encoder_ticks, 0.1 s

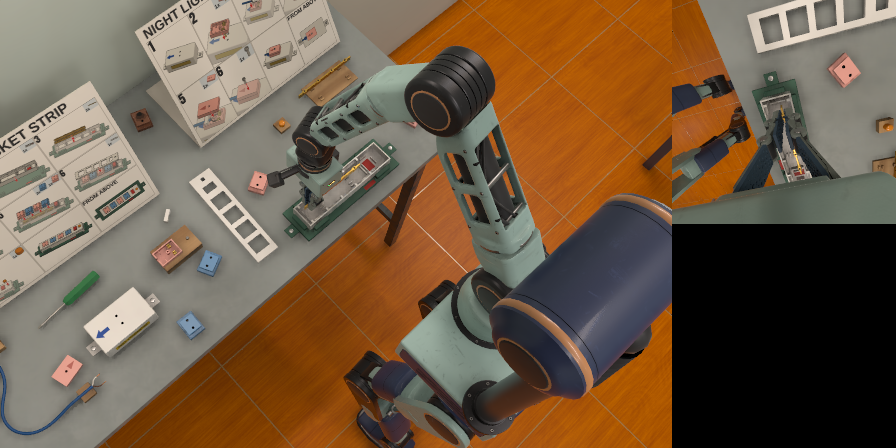R joints 4 34 11 120 -12 27 -73, 442 48 63, -1 2 -100, 100 -1 -1, 6. Torso joints 386. Base. Camera 26 489 1467, 23 -29 -93, -69 -72 6
2091,2440,2178,3409,1914,2358,1216,6,386,0,0,2048

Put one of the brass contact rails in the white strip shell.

2089,2442,2174,3414,1911,2345,1219,0,386,0,0,2048
